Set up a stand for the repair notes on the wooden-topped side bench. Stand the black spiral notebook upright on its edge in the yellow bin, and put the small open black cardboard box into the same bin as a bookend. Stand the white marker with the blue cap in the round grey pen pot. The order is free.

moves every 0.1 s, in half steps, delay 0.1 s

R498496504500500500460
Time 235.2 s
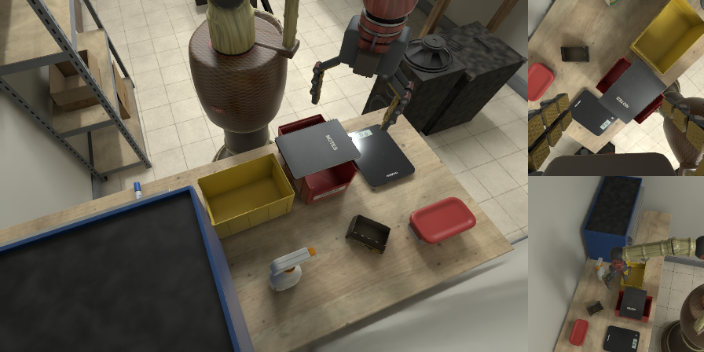C559 R543608353501600500408501540132e494512442

R502502506500498502460
R510508512500494506460
R522526520500488514500
R535546529502480522500
R547564537503474528460
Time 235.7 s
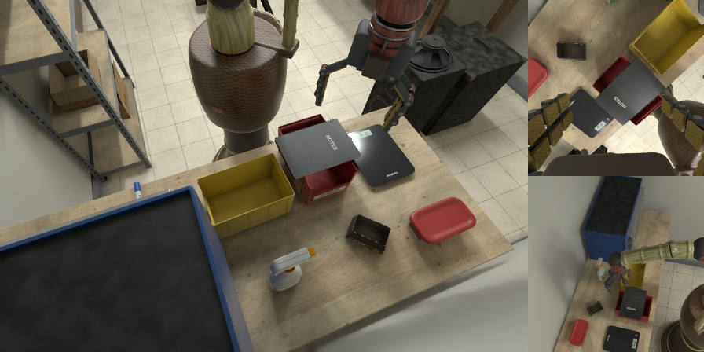C559 R548614357491600501405491531125e500514440

R555568543503472532460
R557570547505470534460
R559568547507470534465
R557568549509470534500
R555570549511470534500
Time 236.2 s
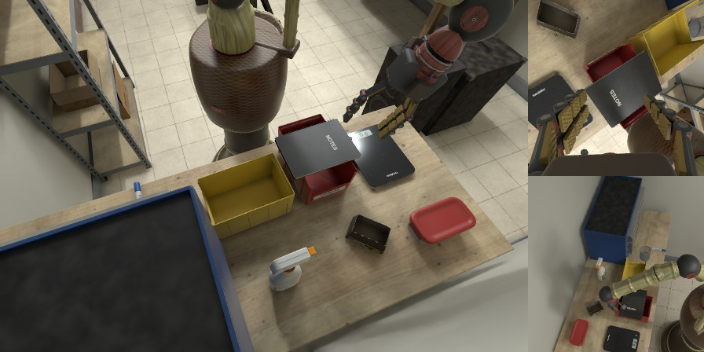C559 R564634368459591500409459503080e523528435

R553568545513474532500
R549560541513478530500
R537544531510482522500
R522528522506488514500
R508510514504494506500
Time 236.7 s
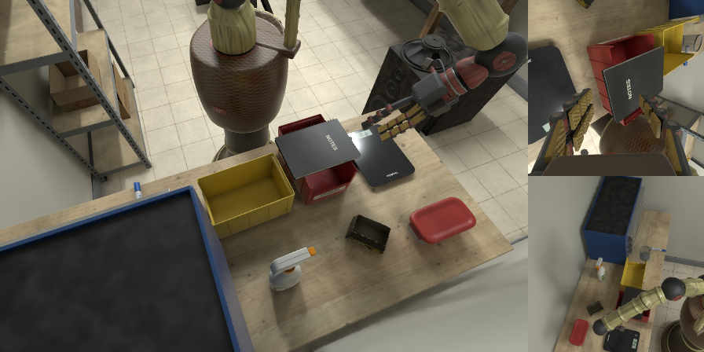C559 R576648377438578499423439481073e543546433

hold
R498496502
hold
hold
hold
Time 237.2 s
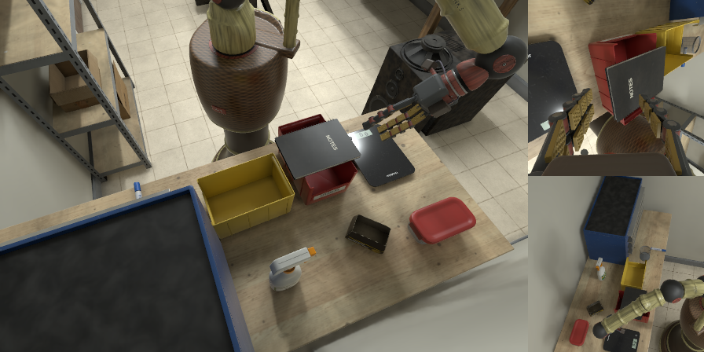C559 R576649377438578499424439480073e544547433

R500496504
R498492506
hold
hold
hold
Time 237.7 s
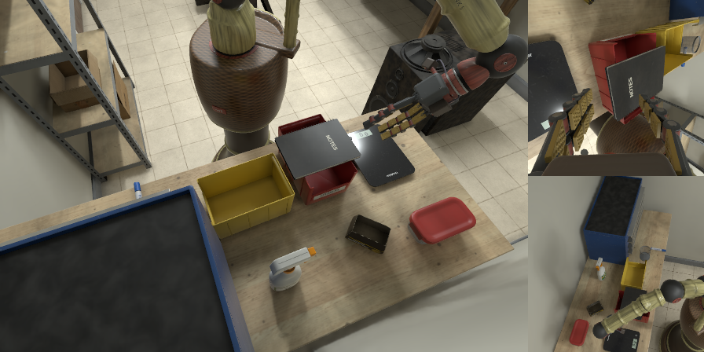C559 R576648378438578499424439480073e544546433

R498498502500500502488
R496504502500500504500
R492512502498498510500
R486524502496496518500
R482536504494494526500
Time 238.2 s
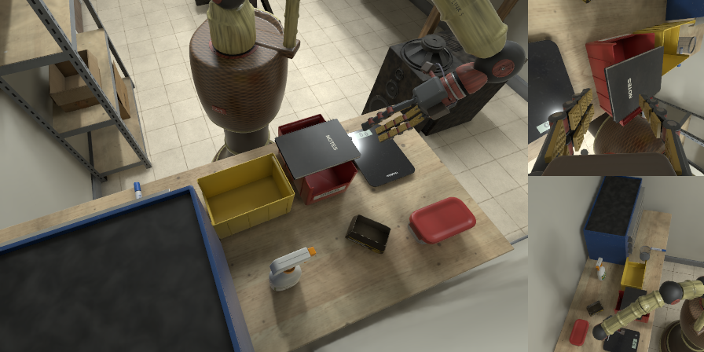C559 R575652377432573498429433480070e547551432

R478544504491492532500
R474544504491492532500
R470536503494494526500
R468528501496496518500
R468520501496496510500
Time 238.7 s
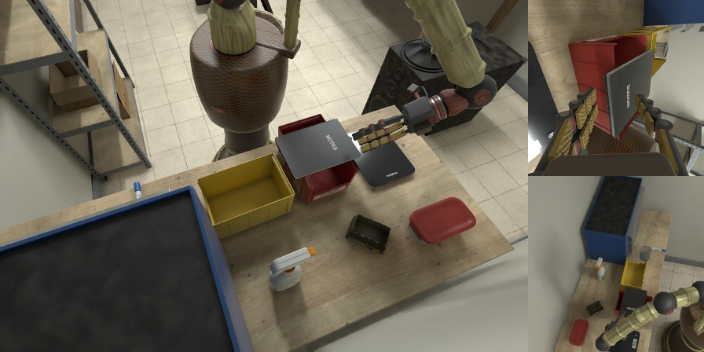C559 R569662377417555490448417480061e554563431

R468516499496496506500
R472512499498496504500
R478510500498496502500
R484506500
R488504502
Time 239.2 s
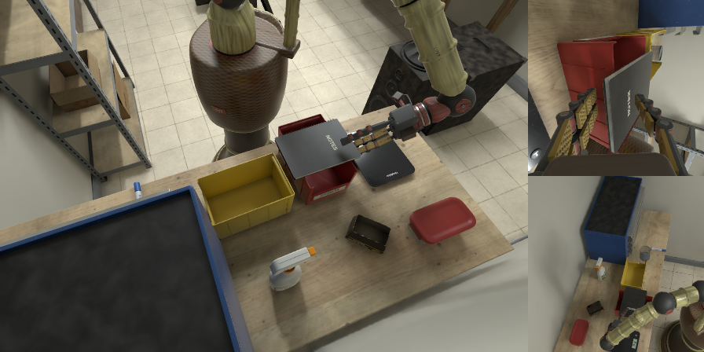C559 R562667376415550486452414481061e554565430

hold
hold
R498496504498500502460
R498496504498500502460
R498496502500500500460
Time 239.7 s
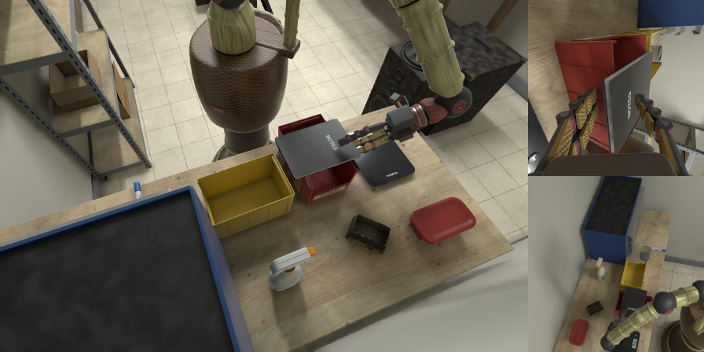C559 R561668376414550485453414482061e554565430

hold
hold
R498496504500500500460
R498496504500500500460
R500496504500500500460
